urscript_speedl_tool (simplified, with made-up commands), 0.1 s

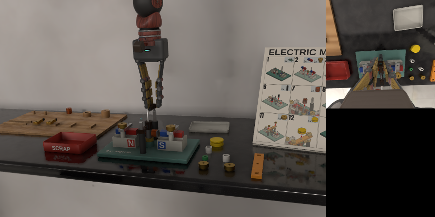R -40 241 1009, 0 100 0, 95 0 -30, 17. Camera 376, -1 26 97, 100 5 0

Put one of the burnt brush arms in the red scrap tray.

speedl(in_tool([-0.034, -0.136, -0.048, 0.00, 0.00, 0.00]), a=5)
rq_move(232)
